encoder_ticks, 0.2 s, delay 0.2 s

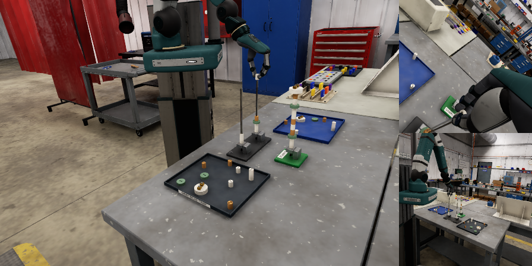R joints -64 10 145 -11 2, 217 355 271, -3 -1 -100, 47 88 -2, 5, tips 15 35 124, 21 54 126, 5 57 126. Torso joints 778. Base. Camera 1149 316 473, -89 -18 -42, -16 98 -8
1322,2165,3702,1918,2071,5,15,35,124,21,54,126,5,57,126,778,0,0,2048

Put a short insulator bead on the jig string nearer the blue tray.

1323,2169,3702,1914,2071,0,16,42,122,21,49,124,4,54,124,778,0,0,2048
